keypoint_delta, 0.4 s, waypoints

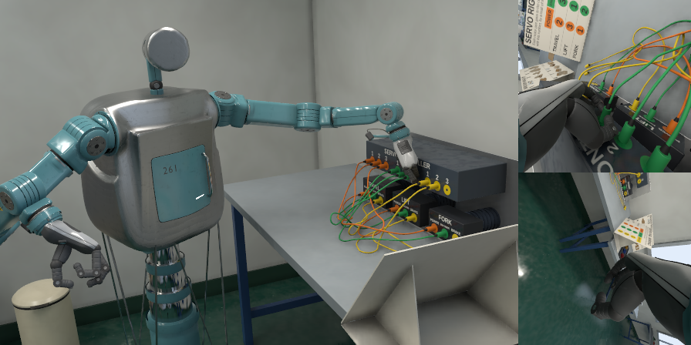R -381 462 914, 4 86 -51, 96 11 27, 12, tips 17 28 107, 18 66 108, 6 44 74. L 451 490 1581, 33 88 35, -10 -33 94, 3, tips 22 -33 106, 19 -59 108, 7 -45 63. Base. Camera 653, -2 26 96, 100 7 0

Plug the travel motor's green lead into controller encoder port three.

R589483487498501503491499496t500499500i500500500m500500500 L499499500499497509501503492t499507501i500493500m500500502 B500500500
